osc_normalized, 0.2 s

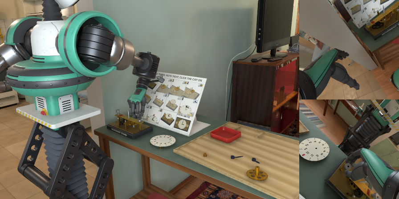R 408 23 924, 1 -1 -100, -98 -20 -1, 21, tips 12 29 124, 24 66 125, 6 65 126, -10 42 56, -22 42 51. L 229 382 941, 0 0 -100, -100 0 0, 96, tips 15 12 123, 21 -106 124, 4 -106 125, -13 -107 122, -28 -104 102. Base. Camera -470 -890 1390, 69 66 -29, 68 -73 -5

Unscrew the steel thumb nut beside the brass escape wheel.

[-0.004, 0.001, -0.004, 0.007, -0.009, -0.656, 0.30, 0.012, -0.034, 0.000, 0.000, 0.028, 0.000, 0.000, 0.062, -0.003, 0.001, -0.004, 0.026, -0.005, -0.001, 0.016, 0.000, 0.000, 0.000, 0.000, 0.000, 0.000, -1.00, 0.000, 0.000, 0.000, 0.000, 0.000, 0.000, 0.000, 0.000, 0.000, 0.000, 0.000, 0.000, 0.000, 0.000, 0.000, 0.000, 0.000, 0.000]
